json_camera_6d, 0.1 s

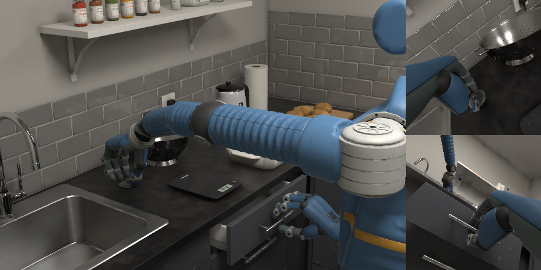R 269 294 1964, -72 22 66, -35 -93 -7, 26, tips 27 49 197, 37 102 199, 7 101 199, -22 103 194. L -259 145 2011, -10 88 47, 66 41 -63, 30, tips 27 -48 197, 37 -103 199, 7 -104 199, -22 -105 194. Camera 1727, -3 -94 -33
{"right": {"position": [0.269, 0.294, 1.964], "rotation": [-0.604, 0.279, -0.747, -0.349, -0.935, -0.067], "gripper": 0.026, "thumb": [0.027, 0.049, 0.197], "index": [0.037, 0.102, 0.199], "middle": [0.007, 0.101, 0.199], "ring": [-0.022, 0.103, 0.194]}, "left": {"position": [-0.259, 0.145, 2.011], "rotation": [0.744, -0.247, 0.621, 0.661, 0.407, -0.630], "gripper": 0.030, "thumb": [0.027, -0.048, 0.197], "index": [0.037, -0.103, 0.199], "middle": [0.007, -0.104, 0.199], "ring": [-0.022, -0.105, 0.194]}}

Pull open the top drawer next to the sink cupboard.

{"right": {"position": [0.269, 0.294, 1.964], "rotation": [-0.603, 0.279, -0.748, -0.350, -0.934, -0.067], "gripper": 0.023, "thumb": [0.027, 0.050, 0.197], "index": [0.037, 0.101, 0.199], "middle": [0.007, 0.101, 0.199], "ring": [-0.022, 0.103, 0.194]}, "left": {"position": [-0.260, 0.146, 2.011], "rotation": [0.744, -0.246, 0.622, 0.661, 0.409, -0.629], "gripper": 0.009, "thumb": [0.028, -0.061, 0.194], "index": [0.037, -0.096, 0.197], "middle": [0.007, -0.101, 0.198], "ring": [-0.022, -0.102, 0.194]}}
